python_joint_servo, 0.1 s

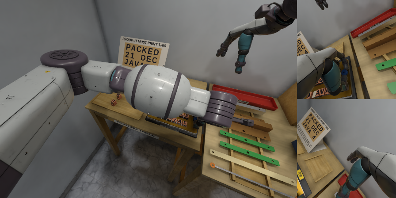R joints 87 64 -27 119 -115 95 -142, 685 -369 254, 0 0 -100, 100 0 0, 119, tips 21 -14 152, 30 130 154, 6 130 154. L joints 118 6 -98 118 45 -92 100, 538 -243 28, 0 0 -100, -97 24 0, 5, tips 16 -38 134, 34 -72 135, 9 -55 95. Torso joints 339. Base. Head -3 46. Camera 243 -4 489, 70 -3 -72, -5 -100 0
right.servo_j([1.527, 1.121, -0.479, 2.075, -2.014, 1.655, -2.482])
right.gripper.move(0.119)
right.move_thumb(0.021, -0.014, 0.152)
right.move_index(0.030, 0.130, 0.154)
right.move_middle(0.006, 0.130, 0.154)
left.servo_j([2.054, 0.101, -1.703, 2.052, 0.778, -1.603, 1.739])
left.gripper.move(0.005)
left.move_thumb(0.016, -0.038, 0.134)
left.move_index(0.034, -0.072, 0.135)
left.move_middle(0.009, -0.055, 0.095)
torso.move(0.339)
base.move(0.000, 0.000, 0.000)
head.move(-0.050, 0.800)

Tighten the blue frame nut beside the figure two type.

right.servo_j([1.527, 1.120, -0.480, 2.074, -2.015, 1.655, -2.483])
right.move_thumb(0.021, -0.013, 0.152)
right.move_middle(0.006, 0.130, 0.155)
left.servo_j([2.054, 0.102, -1.703, 2.050, 0.778, -1.601, 1.736])
left.gripper.move(0.000)
left.move_thumb(0.013, -0.046, 0.132)
left.move_index(0.036, -0.067, 0.134)
left.move_middle(0.009, -0.055, 0.094)
